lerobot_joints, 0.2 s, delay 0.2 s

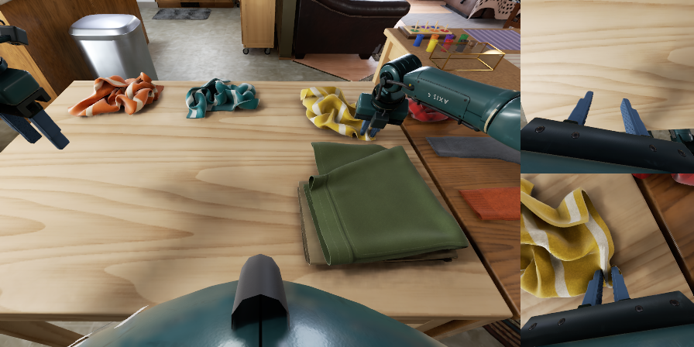R joints 80 32 -89 54 -106 67 40, 664 -302 820, 30 -8 -95, -26 -96 0, 17. L joints 91 71 -76 103 92 -99 17, 442 372 980, 9 -3 -100, -27 -96 0, 50. Torso joints 333. Base. Head 0 48. Camera 107 0 1259, 67 0 -74, 0 -100 0
{"right_j1.pos": 80.0, "right_j2.pos": 32.3, "right_j3.pos": -88.6, "right_j4.pos": 53.9, "right_j5.pos": -106.2, "right_j6.pos": 67.4, "right_j7.pos": 40.3, "right_grip.pos": 15, "left_j1.pos": 90.8, "left_j2.pos": 71.2, "left_j3.pos": -76.5, "left_j4.pos": 103.1, "left_j5.pos": 92.1, "left_j6.pos": -98.9, "left_j7.pos": 16.7, "left_grip.pos": 46, "t1.pos": 333.1, "forward.pos": 0.0, "left.pos": 0.0, "turn_left.pos": 0.0, "pan.pos": 0.0, "tilt.pos": 48.0}

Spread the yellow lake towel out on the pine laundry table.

{"right_j1.pos": 79.6, "right_j2.pos": 31.5, "right_j3.pos": -88.8, "right_j4.pos": 52.8, "right_j5.pos": -106.3, "right_j6.pos": 67.3, "right_j7.pos": 40.0, "right_grip.pos": 7, "left_j1.pos": 90.8, "left_j2.pos": 71.0, "left_j3.pos": -76.5, "left_j4.pos": 103.0, "left_j5.pos": 92.1, "left_j6.pos": -99.0, "left_j7.pos": 16.7, "left_grip.pos": 46, "t1.pos": 332.9, "forward.pos": -0.1, "left.pos": 0.0, "turn_left.pos": 0.0, "pan.pos": 0.1, "tilt.pos": 47.9}
